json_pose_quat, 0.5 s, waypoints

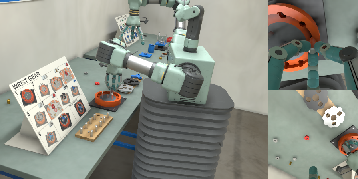R 311 -420 295, 0 0 -100, 0 100 0, 142, tips 0 -82 147, 71 41 147, -71 41 147. L 380 -167 70, 0 0 -100, 6 -100 0, 7, tips 0 11 147, 11 -7 147, -9 -5 146. Base. Camera 262 1250 676, 0 -92 -39, -99 -4 11
{"right": {"position": [0.311, -0.420, 0.295], "rotation": [0.001, 0.000, -1.000, -0.001], "gripper": 0.142, "thumb": [0.000, -0.082, 0.147], "index": [0.071, 0.041, 0.147], "middle": [-0.071, 0.041, 0.147]}, "left": {"position": [0.380, -0.167, 0.070], "rotation": [0.001, 1.000, 0.028, -0.001], "gripper": 0.007, "thumb": [0.000, 0.011, 0.147], "index": [0.011, -0.007, 0.147], "middle": [-0.009, -0.005, 0.146]}, "base": [0.000, 0.000, 0.000]}

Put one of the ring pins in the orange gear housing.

{"left": {"position": [0.380, -0.167, 0.059], "gripper": 0.000, "thumb": [0.000, 0.001, 0.142], "index": [0.000, 0.002, 0.140], "middle": [0.000, 0.000, 0.141]}}
